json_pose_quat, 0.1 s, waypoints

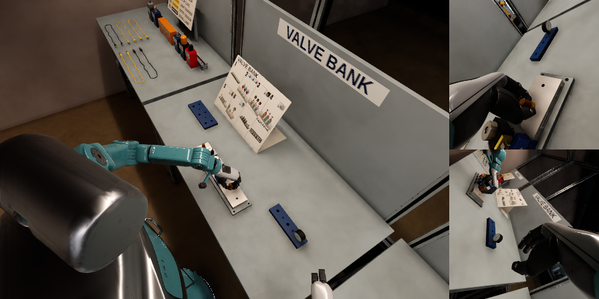R 481 -259 172, 50 18 -85, 45 78 44, 30, tips 15 24 125, 24 69 125, 6 69 125. L 461 212 47, 3 -1 -100, -91 42 -3, 11, tips 19 -33 124, 24 -61 126, 7 -56 124. Base. Camera 182 -229 977, 30 53 -79, 87 -49 0
{"right": {"position": [0.481, -0.259, 0.172], "rotation": [0.220, 0.285, 0.917, 0.169], "gripper": 0.030, "thumb": [0.015, 0.024, 0.125], "index": [0.024, 0.069, 0.125], "middle": [0.006, 0.069, 0.125]}, "left": {"position": [0.461, 0.212, 0.047], "rotation": [0.012, -0.541, 0.841, -0.012], "gripper": 0.011, "thumb": [0.019, -0.033, 0.124], "index": [0.024, -0.061, 0.126], "middle": [0.007, -0.056, 0.124]}, "base": [0.000, 0.000, 0.000]}

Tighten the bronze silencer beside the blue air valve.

{"right": {"position": [0.481, -0.260, 0.172], "rotation": [0.216, 0.288, 0.918, 0.167], "gripper": 0.031, "thumb": [0.015, 0.024, 0.124], "index": [0.024, 0.069, 0.126]}, "left": {"position": [0.460, 0.210, 0.048], "rotation": [0.011, -0.492, 0.870, -0.012], "gripper": 0.000, "thumb": [0.016, -0.062, 0.111], "index": [0.021, -0.042, 0.118], "middle": [0.006, -0.045, 0.118]}}
